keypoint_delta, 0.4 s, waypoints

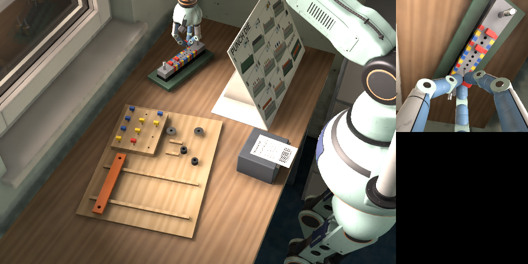R -20 1042 1308, 0 100 0, -76 0 64, 4, tips 0 -7 146, 11 6 146, -9 5 147. Base. Camera 1149, 1 75 66, 100 -1 0

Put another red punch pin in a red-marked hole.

R500505500496500502503500496t500502500i491499496m509499496 B499500500
